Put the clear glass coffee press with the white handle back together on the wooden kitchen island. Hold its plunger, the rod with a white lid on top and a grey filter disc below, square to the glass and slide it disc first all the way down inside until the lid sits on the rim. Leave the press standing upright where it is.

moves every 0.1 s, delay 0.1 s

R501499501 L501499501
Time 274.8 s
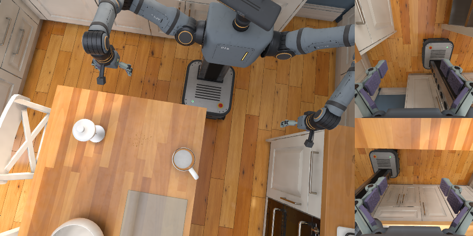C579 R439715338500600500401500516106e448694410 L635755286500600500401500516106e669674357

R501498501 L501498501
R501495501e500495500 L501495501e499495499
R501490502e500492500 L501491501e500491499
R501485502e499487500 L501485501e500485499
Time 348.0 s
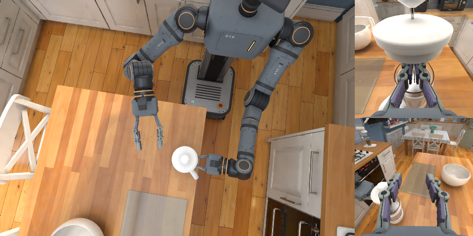C579 R479680263509526404400500490053e456736354 L509730250405526516517500599004e589739315

R512500501501500500500
R513501501
R515502501
R516503500
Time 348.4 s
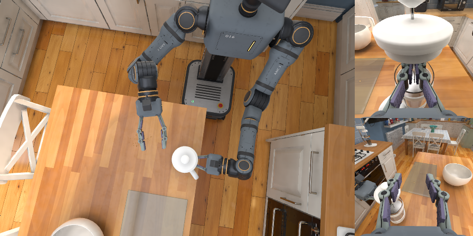C579 R483681263509527404400500490053e460738350 L509730250405526516517500599004e589739315

R517504500501500500500
R519505499
R520505499
R521506499501500500500
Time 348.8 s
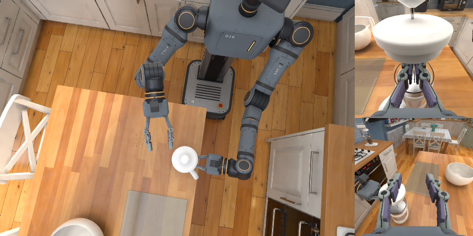C579 R489683262510528404400500490053e470742343 L509730250405526516517500599004e589739315

R520507500
R520508501502499500500
R519509501
R518509500
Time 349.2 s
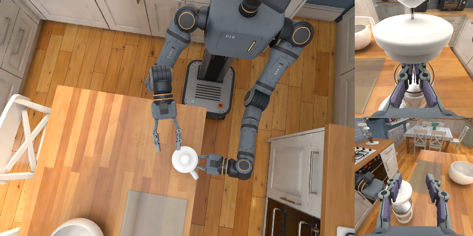C579 R495686262510529405401500489053e480746338 L509730250405526516517500599004e589739315

R518510500501500501500
R518510500
R518511501502500501500
R517512500
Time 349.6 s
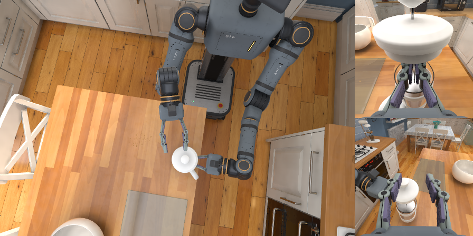C579 R500689261510530405401500489053e489750337 L509730250405526516517500599004e589739315

R516514500
R515516500501500500500
R513516501501500500500
R512515500502500500500
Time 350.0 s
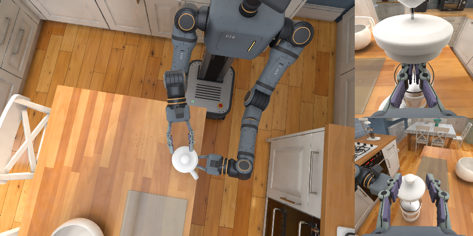C579 R505694261510531406401500489053e501754337 L509730250405526516517500599004e589739315

R510513499
R508511495
R506510492501500500500
R504508490
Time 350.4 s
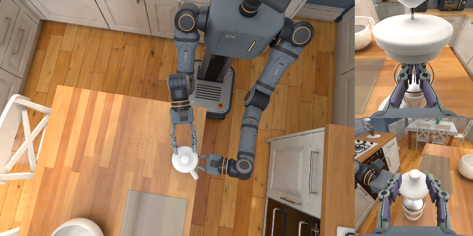C579 R508700259510533406401500489053e512757339 L509730250405526516517500599004e589739315

R502507489501500500500
R501505489
R500504489
R500503491
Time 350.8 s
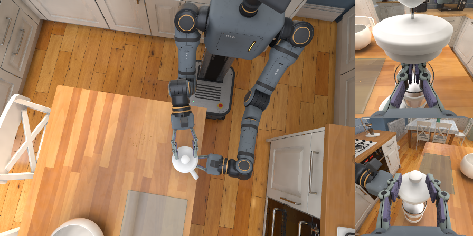C579 R509702255510534406401500489053e513757339 L509730250405526516517500599004e589739315

R500502492500500500500
R500501494
R500500496
hold
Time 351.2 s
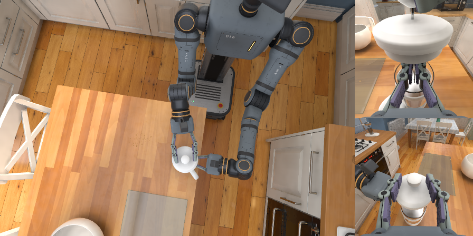C579 R508703252510534407401500489053e512757339 L509730250405526516517500599004e589739315

R501499500
hold
hold
hold
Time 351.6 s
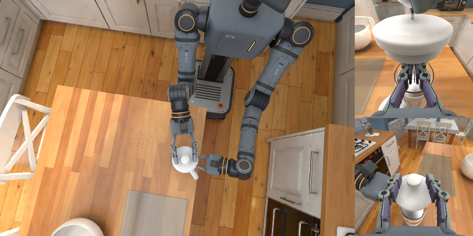C579 R508703252510534407401500489053e512757339 L509730250405526516517500599004e589739315

hold
R502499501
hold
hold
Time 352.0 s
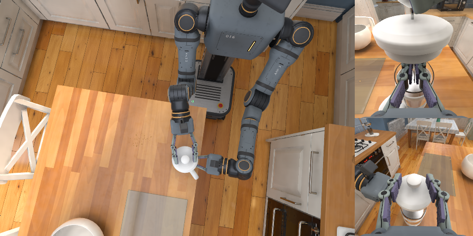C579 R508703252510534407401500489053e513757339 L509730250405526516517500599004e589739315

hold
hold
R501499501500500500495
R500500501500500500489
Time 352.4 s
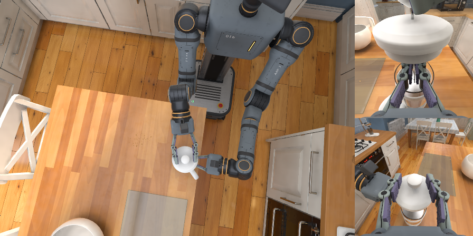C579 R509703252510534407401500489053e513757339 L509730250405526516517500599004e589739315

hold
R500501501500500500488
hold
hold
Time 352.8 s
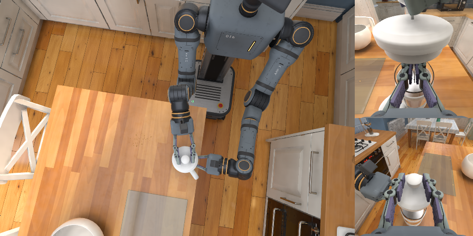C579 R508704251510534407401500489038e513757339 L509730250405526516517500599004e589739315

hold
R501499501500500500495
hold
hold
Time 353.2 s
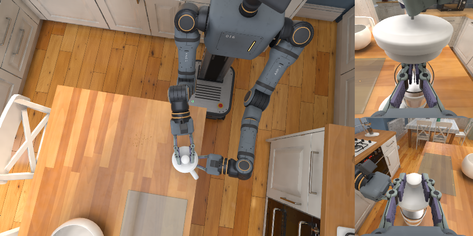C579 R508704251510534407401501489033e513757339 L509730250405526516517500599004e589739315

hold
R501498502500500501497
hold
R501498502500500500496
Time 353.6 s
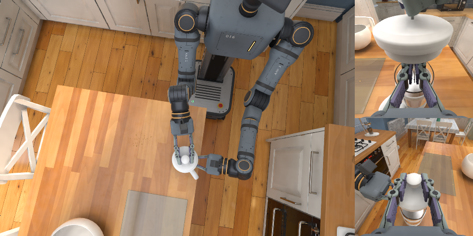C579 R508704251510534407401500489031e513757339 L509730250405526516517500599004e589739315

hold
hold
hold
hold
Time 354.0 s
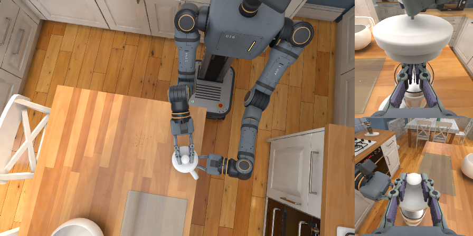C579 R508704251510534407401500489030e513757339 L509730250405526516517500599004e589739315

hold
L501499502500500501526
hold
hold
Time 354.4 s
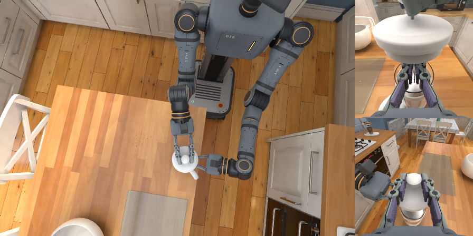C579 R508704251510535407401500489030e513757339 L509730250405525516517500599006e589739315

R501499501
hold
hold
L502499501
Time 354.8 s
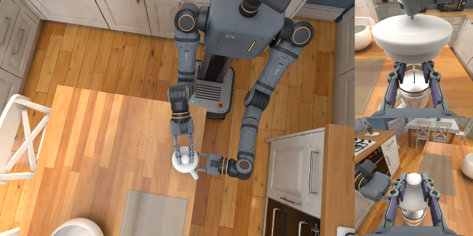C579 R508704251510534407401500489030e513757339 L509730250405525516517500599032e589739315

L505498501
L509498500
L514498500
L519498500
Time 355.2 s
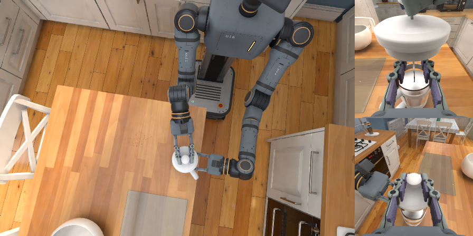C579 R508704251510534407401501489030e513757339 L511730250405525516517500599032e590740315

L523498500
L528497501500500500510
L532497501
L535497501500500500520
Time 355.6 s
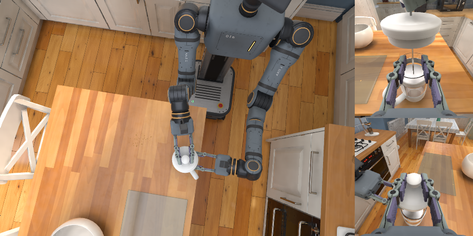C579 R508704251510534407401500489030e513757339 L519730249404525516516500599035e593742315

L536497502
L536497503500500500512
L536496504
L537497505500501500516
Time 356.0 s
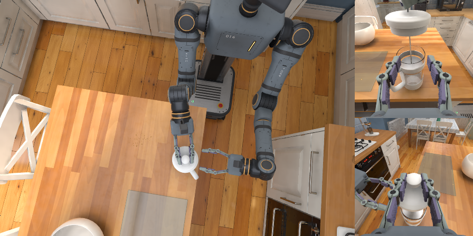C579 R508704251510534407401500489030e512757339 L531729250404525515516500599063e600745315

L537497506
L536497507500501500516
L533497507
L529496507500500500517
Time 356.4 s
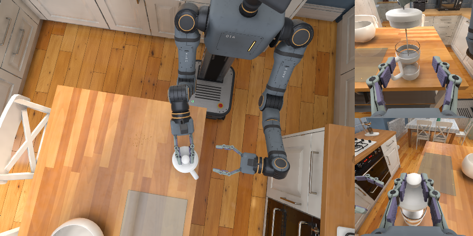C579 R508704251510535407401500489030e513757339 L543728251405525516516500599083e608749315

L524497507
L519498506500501500516
L515499505
L510499504
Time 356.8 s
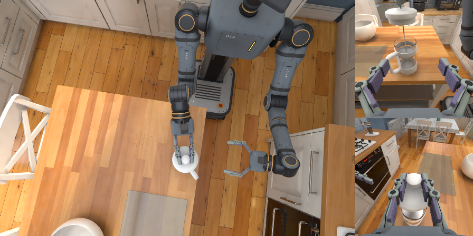C579 R509704251510534407401500489030e513757339 L551727253405526516516500599104e615751316

L505499503500500500500
hold
hold
hold
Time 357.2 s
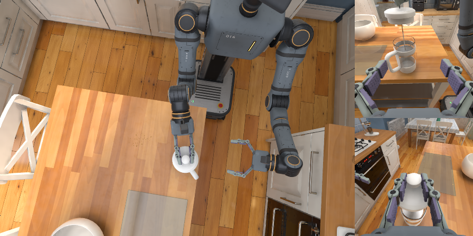C579 R509704251510535407401500489030e513757339 L553727253405526516516500599106e617751316

hold
hold
hold
L499499501
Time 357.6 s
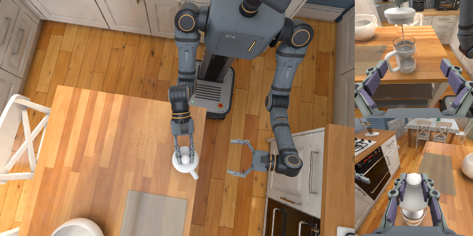C579 R509704251510535407401500489030e513757339 L553727253405525516516500599106e617751316

hold
hold
hold
hold
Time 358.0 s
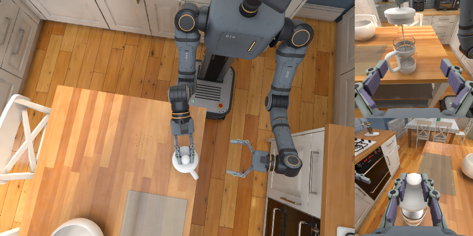C579 R508704251510535407401500489030e513757339 L552728253405525516516500599106e616751316

hold
R500501502
R500502502
R500503502
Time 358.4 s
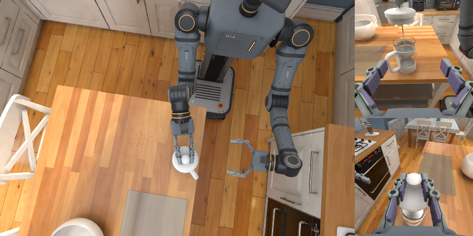C579 R508704251510535407401500489030e513757339 L553727253405525516516500599106e616751316

R500504502
R500504501
R500504501
R499504501
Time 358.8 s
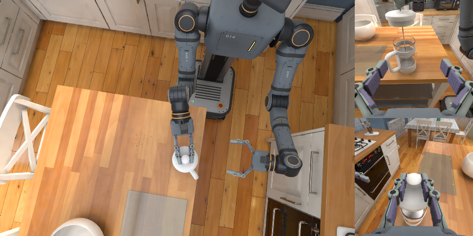C579 R508706251510534407401500489030e513758340 L553727253405525516516500599106e616751316

R499504502
R499504502
R500505502
R500506501
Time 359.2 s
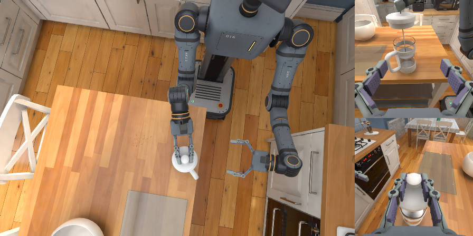C579 R508708251510534407401500489030e512759341 L553728253405525516516500599106e616751316

R501507501
R500506501
R500506502
R500506502
